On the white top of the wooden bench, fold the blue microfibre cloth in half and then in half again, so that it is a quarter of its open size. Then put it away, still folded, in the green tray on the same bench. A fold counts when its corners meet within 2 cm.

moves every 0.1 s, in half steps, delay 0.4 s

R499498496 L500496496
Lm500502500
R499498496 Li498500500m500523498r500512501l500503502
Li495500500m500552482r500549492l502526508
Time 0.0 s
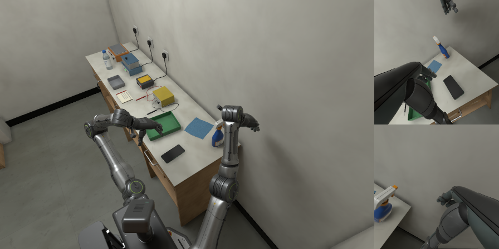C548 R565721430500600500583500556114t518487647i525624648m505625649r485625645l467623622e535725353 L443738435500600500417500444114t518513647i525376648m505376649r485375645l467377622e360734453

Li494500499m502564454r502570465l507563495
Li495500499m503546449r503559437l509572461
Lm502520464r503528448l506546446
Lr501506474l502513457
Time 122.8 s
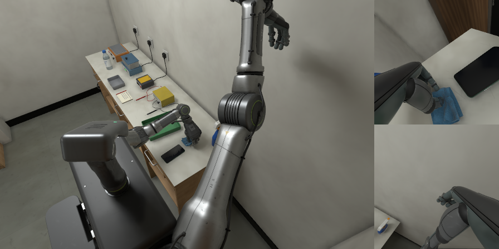C548 R565603430500600500583500556114t518487647i525624648m505625649r485625645l467623622e535608353 L499793468496600505441494580007t518462648i518427649m508448588r488453579l475454571e421743441

L498502498500500500500t501487496i502514496m500500499r500499498l500499499
Lt503474490i505526490m500500496r500500496l501499497
Lt503472488i505526488
Lt502476490i502522490m500500496r500500496l501499497
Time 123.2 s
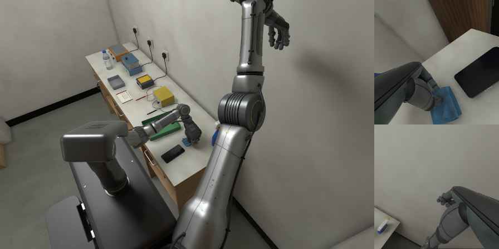C548 R566603430500600500583500556114t518487647i525624648m505625649r485625645l467623622e535608353 L499793468496600505441494580000t518457649i519430649m508448588r488453579l475454571e421743441

Lt501479491i498519491m500500496r500500497l501500497
Lt503482493i501517493m500500496r500500497l500500497
Lt504484494i502515494m500500496r500499497l500500497
Lt504486495i502513495m500500496r500499497l500499497
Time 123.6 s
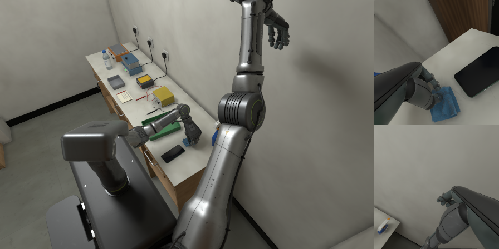C548 R565603430500600500583500556114t518487647i525624648m505625649r485625645l467623622e535608353 L499793468496600505441494580000t517453647i522436648m508448584r488452575l475453567e421743441

L498500498t504488496i502512496r500499497l500499497
Lt504489497i502510497m500500497r500499497
Lt504490497m500499497l500499498
L498494500502500500500t503491497i501508497r499499498
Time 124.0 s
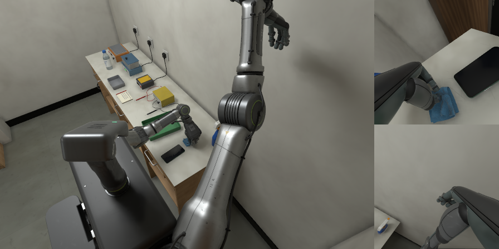C548 R565603430500600500583500556114t518487647i525624648m505625649r485625645l467623622e535608353 L499793468496600505441494580000t515453647i519435648m508448579r488452571l475452564e421743441

L493466505509498507500t503493498i501506498r499498499l500499499
L488430513517494512500t502495499i500504499
L484398518517486512500i500503499m500500501l500500501
L479384520513478510500t502496499m500500502r500500501l501501502
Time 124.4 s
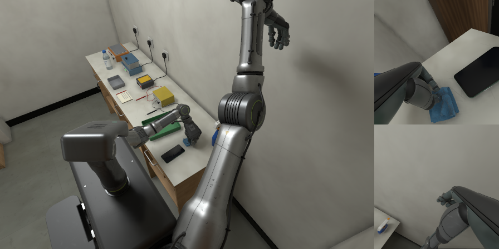C548 R565603430500600500583500556114t518487647i525624648m505625649r485625645l467623622e535608353 L499793468496600505441494580000t516453647i520436649m508447575r488451568l474451561e421743441

L475382521507470507500t502497499i500502499m500501504r500501503l501501503
L475388519503468504500t502498500i500501500m500501504r500501504l501501503
L482418514500476502500m500501504r500501504l501501503
L489452507500486500500m500500504r500501503l500501503
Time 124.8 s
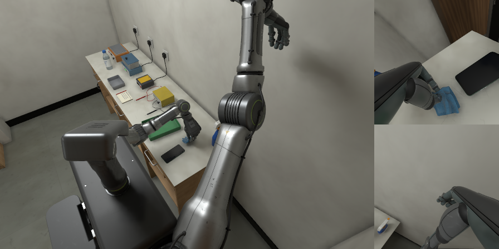C548 R565603430500600500583500556114t518487647i525624648m505625649r485625645l467623622e535608353 L496780471490599512437484576000t516453647i519435649m508447576r488449568l474451561e419740445

Lr500501502
L498494498m500500503r500501502l500500502
Lt501499500r500500502l501500502
Li500501500m499500502r500500502
